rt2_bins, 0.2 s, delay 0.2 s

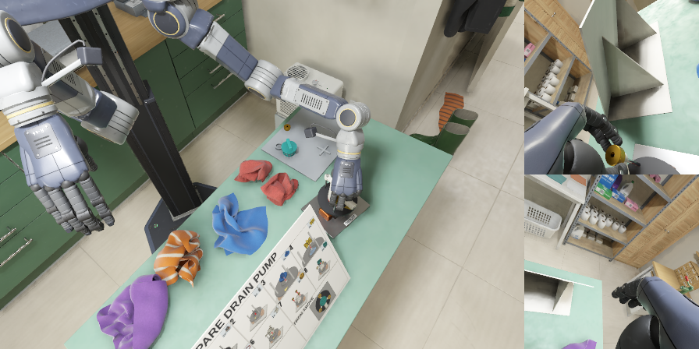R 545 -59 527, 0 0 -100, 100 0 0, 96, tips 15 -12 123, 21 106 124, 4 106 125, -13 107 122, -28 104 102. L 565 424 146, 0 0 -100, -81 58 0, 20, tips 16 -28 124, 24 -63 126, 6 -63 125, -10 -43 56, -22 -42 51. Base. Camera 929 83 966, -54 19 -82, 44 90 -7

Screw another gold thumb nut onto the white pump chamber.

0 127 127 128 128 128 128 0 128 128 128 128 128 128 128 128 128 128 128 128 128 128 128 139 150 128 128 128 142 201 128 128 128 128 127 128 128 128 128 128 129 130 128 129 129 128 128 128
